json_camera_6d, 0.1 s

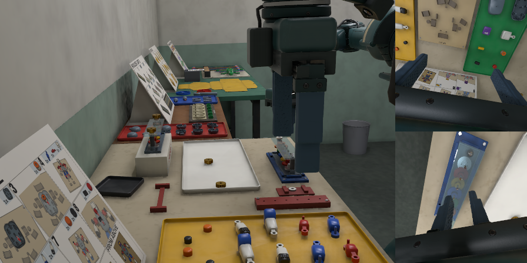R 244 -4 1176, 4 97 26, -83 17 -53, 28. L 97 9 431, 4 97 26, -1 26 -97, 110. Base. Camera 429, -4 -97 -26
{"right": {"position": [0.244, -0.004, 1.176], "rotation": [0.551, 0.196, -0.811, -0.834, 0.170, -0.525], "gripper": 0.028}, "left": {"position": [0.097, 0.009, 0.431], "rotation": [0.999, -0.033, -0.019, -0.010, 0.259, -0.966], "gripper": 0.110}, "base": [0.000, 0.000, 0.000]}

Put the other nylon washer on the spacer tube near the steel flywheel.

{"right": {"position": [0.242, 0.003, 1.147], "rotation": [0.682, 0.165, -0.713, -0.731, 0.200, -0.652], "gripper": 0.028}, "left": {"position": [0.097, 0.009, 0.431], "rotation": [0.999, -0.033, -0.019, -0.010, 0.259, -0.966], "gripper": 0.110}, "base": [0.000, 0.000, 0.000]}
